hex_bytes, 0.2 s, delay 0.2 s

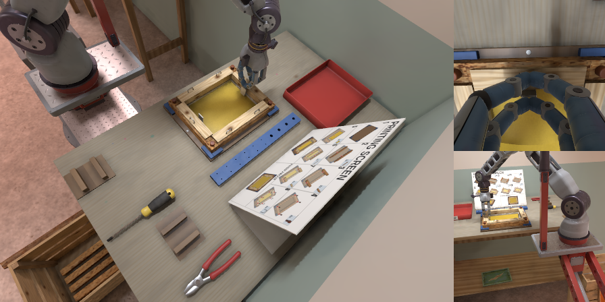R 140 609 571, 2 100 1, 65 -1 -76, 0, tips 18 -3 145, 18 5 145, -18 4 146, -18 -5 146. Base. Camera 1505, 9 90 43, 100 -10 0

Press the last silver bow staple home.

7F8800784800800800FFF800800800800800800800800800800800800800800800
